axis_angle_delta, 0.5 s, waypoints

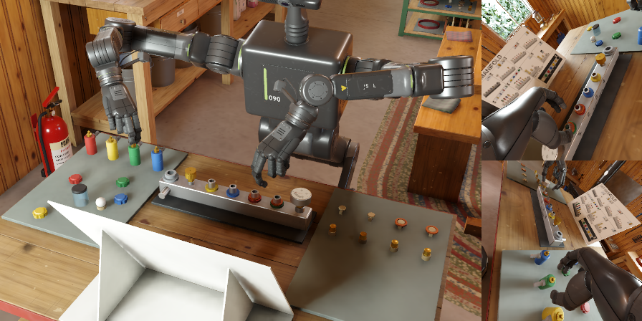R 435 -329 99, 0 1 -100, 65 76 1, 43, tips 15 18 124, 24 75 125, 6 75 125, -10 40 66, -22 39 59. L 499 91 121, 0 1 -100, -85 52 0, 42, tips 15 -18 124, 24 -76 126, 7 -75 125, -10 -40 66, -21 -40 59. Base. Camera 1540 442 896, -77 -32 -56, -38 92 0

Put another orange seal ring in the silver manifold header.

right position: 0.0 0.1 0.0; rotation: -0.92 0.39 0.01 0.1; thumb: 0.0 -0.1 0.0; index: 0.0 0.0 0.0; middle: 0.0 0.0 0.0; little: 0.0 0.0 0.0
left position: -4.5 18.3 0.3; rotation: 0.00 0.00 -1.00 28.4; gripper: 4.2; thumb: 0.0 0.1 0.0; index: 0.0 0.1 0.0; middle: 0.0 0.0 0.0; ring: 0.0 0.0 -0.1; little: 0.0 0.0 0.0
